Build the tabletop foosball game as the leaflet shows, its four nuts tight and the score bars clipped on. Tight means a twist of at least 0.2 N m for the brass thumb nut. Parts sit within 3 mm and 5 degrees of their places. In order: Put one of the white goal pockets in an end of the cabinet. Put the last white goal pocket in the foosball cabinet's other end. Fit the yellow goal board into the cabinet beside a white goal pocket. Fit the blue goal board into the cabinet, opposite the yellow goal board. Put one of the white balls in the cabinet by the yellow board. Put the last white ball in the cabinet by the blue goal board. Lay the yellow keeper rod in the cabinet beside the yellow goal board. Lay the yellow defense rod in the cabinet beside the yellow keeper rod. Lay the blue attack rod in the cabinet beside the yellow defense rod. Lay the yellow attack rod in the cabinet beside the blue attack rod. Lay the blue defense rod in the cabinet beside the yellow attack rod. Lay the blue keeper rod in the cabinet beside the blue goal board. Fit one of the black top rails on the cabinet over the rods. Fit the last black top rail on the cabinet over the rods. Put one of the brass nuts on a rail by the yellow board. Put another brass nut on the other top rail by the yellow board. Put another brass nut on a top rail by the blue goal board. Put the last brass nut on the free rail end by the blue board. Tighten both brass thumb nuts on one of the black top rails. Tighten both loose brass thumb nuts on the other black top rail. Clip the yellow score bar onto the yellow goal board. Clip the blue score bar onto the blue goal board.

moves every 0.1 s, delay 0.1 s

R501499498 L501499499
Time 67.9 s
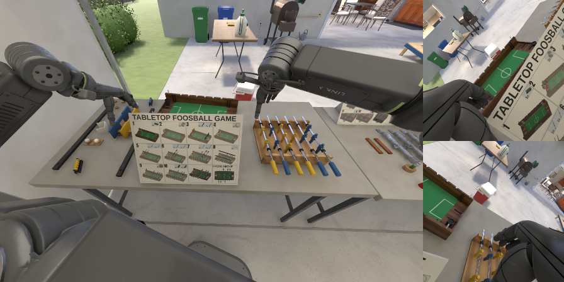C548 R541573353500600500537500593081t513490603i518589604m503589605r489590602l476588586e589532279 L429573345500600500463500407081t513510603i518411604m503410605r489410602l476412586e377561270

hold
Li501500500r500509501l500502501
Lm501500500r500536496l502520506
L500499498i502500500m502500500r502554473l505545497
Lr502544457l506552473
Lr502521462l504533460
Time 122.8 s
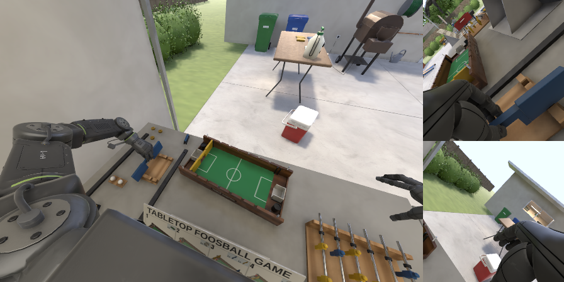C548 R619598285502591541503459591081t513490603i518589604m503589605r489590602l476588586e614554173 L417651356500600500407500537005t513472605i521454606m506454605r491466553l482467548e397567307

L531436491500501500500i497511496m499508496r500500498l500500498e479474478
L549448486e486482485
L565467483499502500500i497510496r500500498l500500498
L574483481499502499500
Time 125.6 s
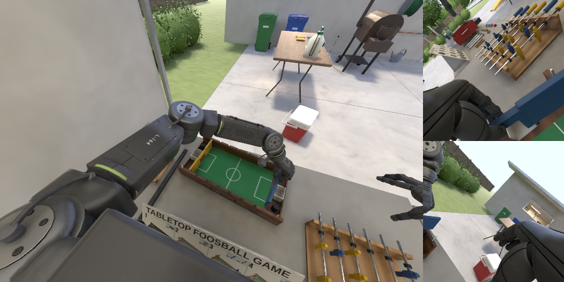C548 R619598285502591541503459591081t513490603i518589604m503589605r489590602l476588586e612554173 L569636318499600499413500549005t513472605i520455606m506453605r492464547l482465543e480566325

hold
L500500499
hold
hold
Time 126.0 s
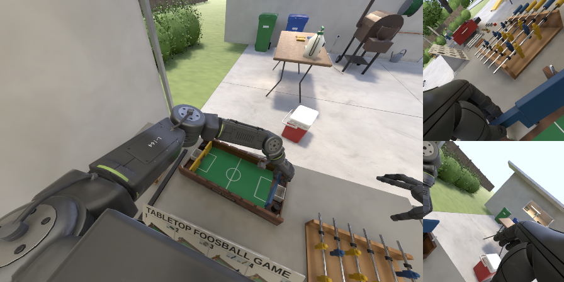C548 R619597285502591541503459591081t513490603i518589604m503589605r489590602l476588586e612554172 L569638318500600500413500549005t513472605i520455606m506453605r492464547l482465543e481568324

L499498497498496499500t505481493
L499498496496493498500
L499500496496493498500
L499502497
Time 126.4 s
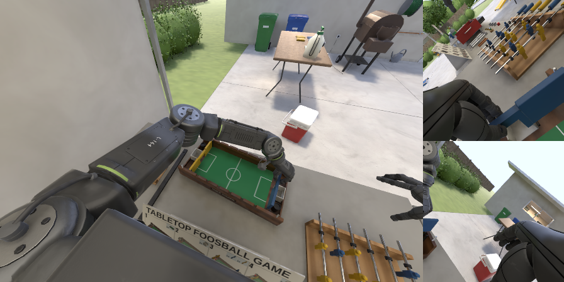C548 R619598285502591541503459591081t513490603i518589604m503589605r489590602l476588586e612554172 L569638317501600497411502545005t514472605i520454606m506454605r492464547l482465543e480568325

L499504498
L498504498
L498504497
L498504497
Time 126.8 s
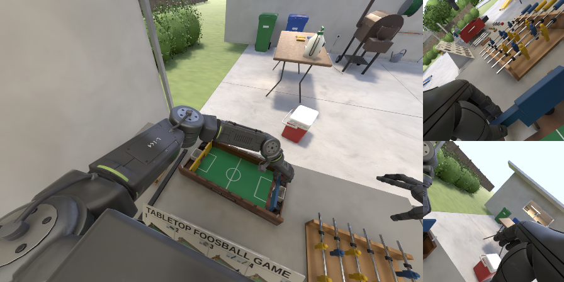C548 R619598285502591541503459591081t513490603i518589604m503589605r489590602l476588586e612554172 L570639316502600496409503542005t514472605i520454606m506454605r492464547l482465543e480569325

L499503498498500500500
L500503499497500501500
L500502500
L500503500498500501500
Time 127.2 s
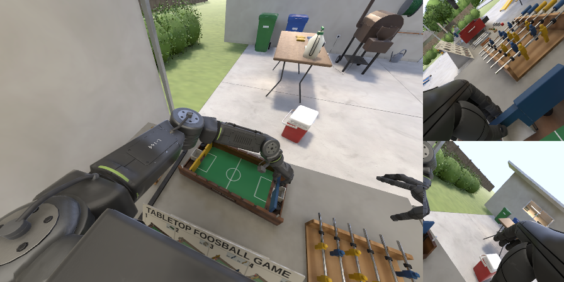C548 R619597285502591541503459591081t513490603i518589604m503589605r489590602l476588586e613554173 L570640316501600494409504542005t514472605i520454606m506454605r492464547l482465543e480571324

L500503501t502481493m499507497
hold
L498504502
hold
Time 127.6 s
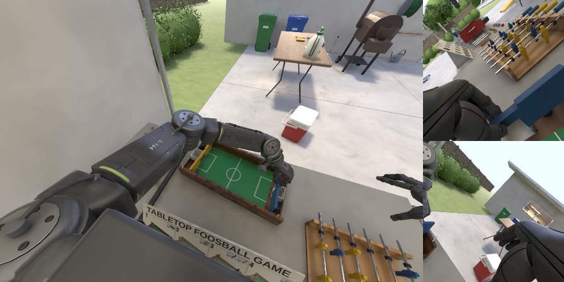C548 R619597285502591541503459591081t513490603i518589604m503589605r489590602l476588586e613554173 L570640316501600492409504542005t514471605i520454607m506454605r492464547l482465543e481572324

L498505502500500501500
L498505502
L499506501
hold
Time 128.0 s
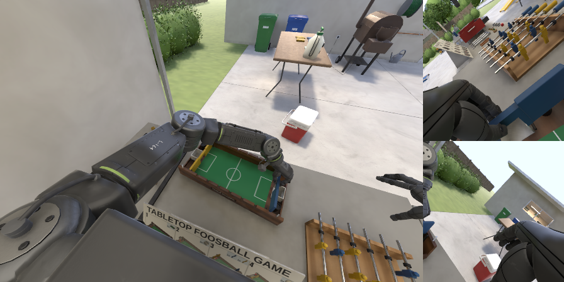C548 R619598285502591541503459591081t513490603i518589604m503589605r489590602l476588586e613554173 L570641317500600492409503542005t515471605i521454607m506454605r492464547l482465543e481572324

hold
hold
L499500500t500482493
L499495499
L499491500e500491502
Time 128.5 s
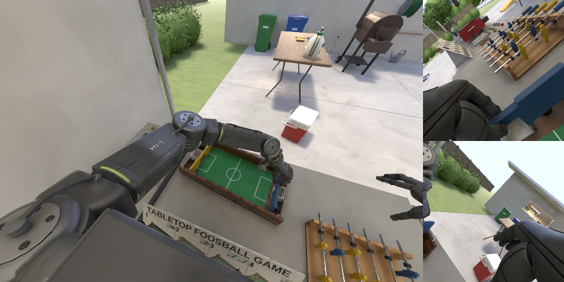C548 R619598285502591541503459591081t513490603i518589604m503589605r489590602l476588586e613554173 L570641317500600492409503542005t515471605i521454607m506454605r492464547l482465543e481572324

L499488500
L499489500
hold
hold
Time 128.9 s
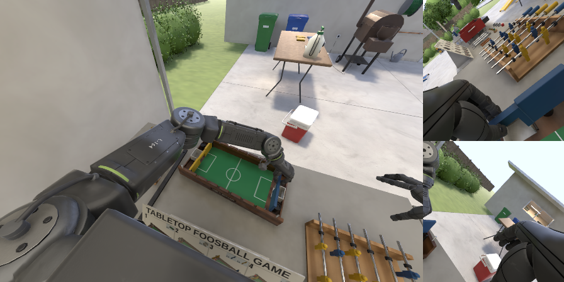C548 R619598285502591541503459591081t513490603i518589604m503589605r489590602l476588586e612554172 L570638317500600492409503542005t514471605i520454607m506453606r492464547l482465543e480570324

hold
hold
L498500500502503497500
L498500500504505494500
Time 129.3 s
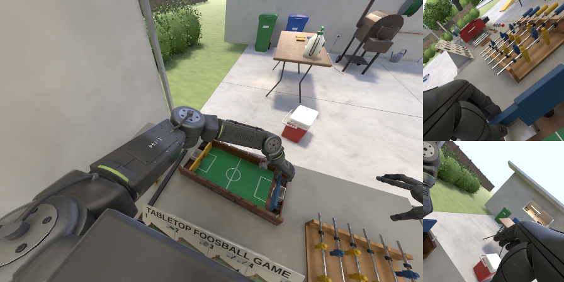C548 R619598285502591541503459591081t513490603i518589604m503589605r489590602l476588586e612554172 L570638317500600492409503542005t514471605i520454607m506453606r492464547l482465543e481569324

L497502500504505494500
L497503500
L498505499t500482493
L499505499
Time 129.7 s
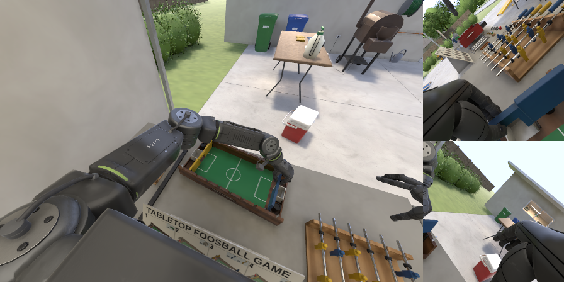C548 R619598285502591541503459591081t513490603i518589604m503589605r489590602l476588586e613554173 L570639317505600496412506546005t514471605i520454607m506453606r492464547l482465543e479571325

L499504498
L499504498
L499504498499500501500
L499505499498500501500
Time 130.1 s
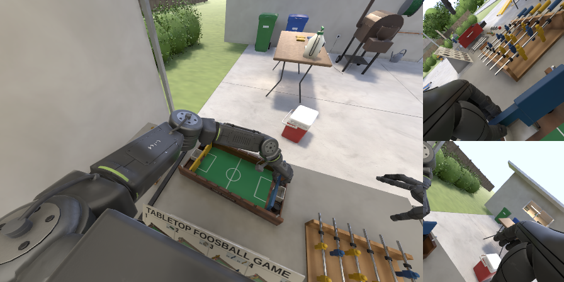C548 R619598285502591541503459591081t513490603i518589604m503589605r489590602l476588586e612554173 L570641317505600496412506547005t514471605i520454607m506453606r492464547l482465543e479572324

L499503500497499501500
L499502500
L499501500499500501500
hold
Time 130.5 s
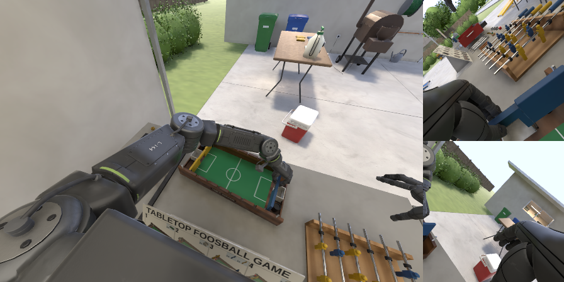C548 R619598285502591541503459591081t513490603i518589604m503589605r489590602l476588586e612554172 L570642317504600493411507546005t514471605i520454607m506453606r492464547l482465543e480574323

L498500500
L497500501499500500500
hold
L498500500
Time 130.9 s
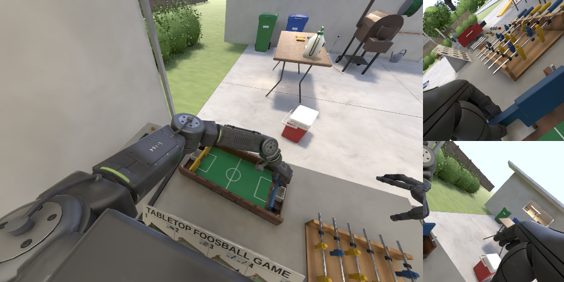C548 R619598285502591541503459591081t513490603i518589604m503589605r489590602l476588586e612554173 L570642317503600492412506546005t514471605i520454607m506453606r492464547l482465543e480574323

L499500499
L500500499
hold
hold
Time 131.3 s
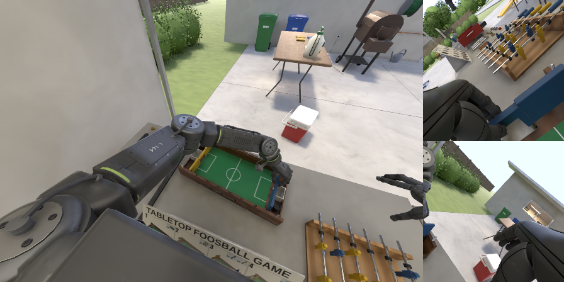C548 R619598285502591541503459591081t513490603i518589604m503589605r489590602l476588586e613554173 L570643317503600492412506546005t514471605i520454607m506453606r492464547l482465543e480575323

hold
L499501499
L498503500500500499500
L498509500t499482493i498510496
L498515500
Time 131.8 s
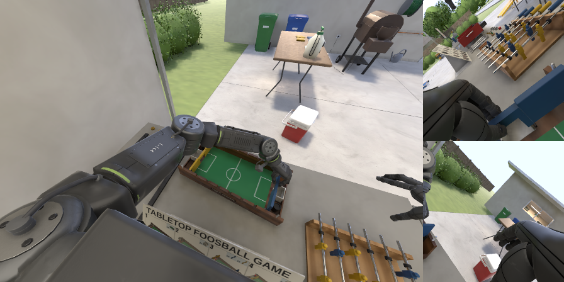C548 R619598285502591541503459591081t513490603i518589604m503589605r489590602l476588586e613554173 L570643317503600492412507546005t514471605i520454607m506453606r492464547l482465543e480575323

L499520499
L499522500
L499521499e508511492
L499519499e506510492
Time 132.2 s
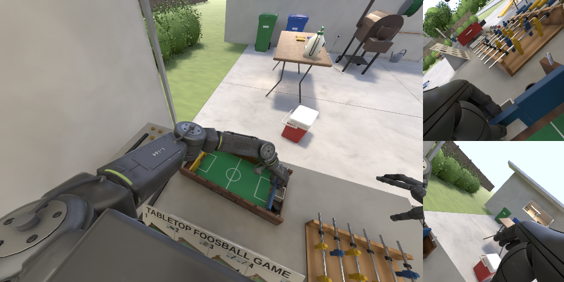C548 R619598285502591541503459591081t513490603i518589604m503589605r489590602l476588586e613554173 L570650317504600491412507546005t514471605i521454606m506453606r492464547l482465543e481580321

L499515499
L499511500
L499507500
hold
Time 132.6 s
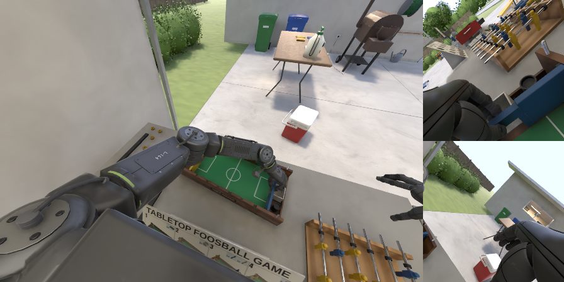C548 R619598285502591541503459591081t513490603i518589604m503589605r489590602l476588586e613554173 L570655317504600492412507546005t514471605i521454606m506453606r492464547l482465543e483583319

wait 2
Lt500487495i498507497m499506497
L498499499t500495499i499502499m500502499
L498498499t500501500i500499500m500499500
L498497499t500501500i500499500m500498500
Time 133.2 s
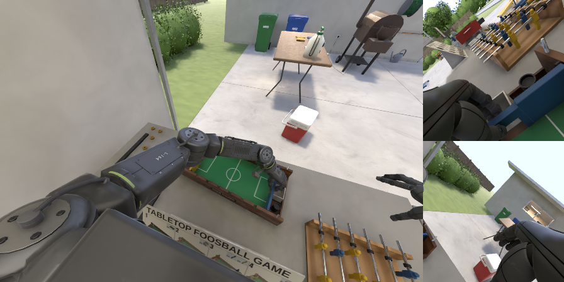C548 R619598285502591541503459591081t513490603i518589604m503589605r489590602l476588586e613554173 L570656317504600492412507546006t514472605i521453606m506453606r492464547l482465543e483584318

L499494499t500502500i500498500m500498500
L499489499t500502500i500498500m500498500
L498479499501500500500t500505500i499493500m500494500r500501501l500500501
L496467499502499501500t500509500i500487500m500490500
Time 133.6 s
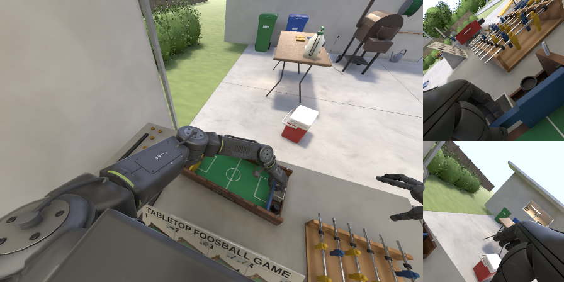C548 R619598285502591541503459591081t513490603i518589604m503589605r489590602l476588586e613554173 L570654317504600492412507546011t513475605i521451606m506450606r492464547l482465543e482583319

L488449499503497501500t499513500i499486499m500486500r500502505l500502504e482456522
L475437500503494502500t499508500r500501504l501503504e470441527
L450443502502489502500l501501504e449433529
Re502499502 L426459503501484501500r500499503l501500503
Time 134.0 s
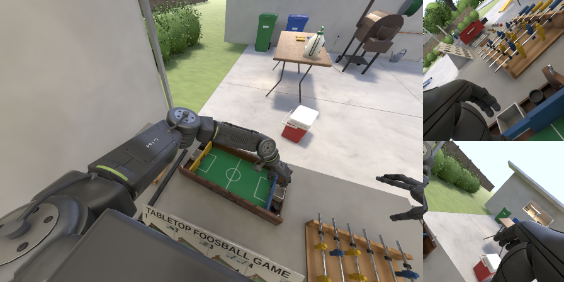C548 R619598285501591541503459591081t513490603i518589604m503589605r489590602l476588586e612554173 L566638317503600496410504543037t513486605i520437605m506436606r492466551l482467547e477571325

L409478503500480501500
L401489503499478501500r500500502e416455506
L399496502499478501500r500500502l500500501e405481497
Re501499501 L400498501499477501500e395503486
